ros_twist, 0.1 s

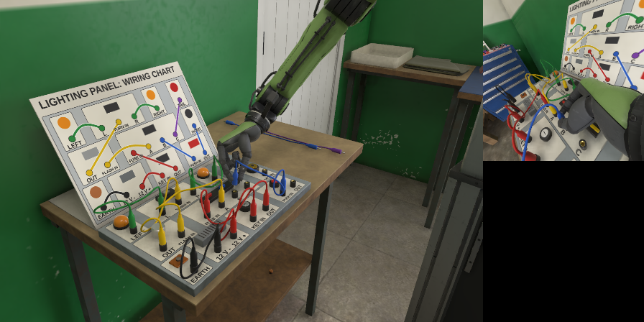R 208 -491 896, 45 59 -68, 73 -68 -11, 0, tips 12 37 124, 17 57 126, 7 45 63, -10 43 56. Camera 705 72 1332, -60 -65 -47, -74 67 1

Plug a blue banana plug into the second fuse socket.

twist: {linear: {x: 0.000, y: 0.000, z: 0.000}, angular: {x: 0.06, y: -0.01, z: -0.07}}
gripper: {position: 0.000}
thumb: {thumb_x: 0.000, thumb_y: 0.000, thumb_z: 0.000}
index: {index_x: 0.000, index_y: 0.000, index_z: 0.000}
middle: {middle_x: 0.000, middle_y: 0.000, middle_z: 0.000}
ring: {ring_x: 0.000, ring_y: 0.000, ring_z: 0.000}
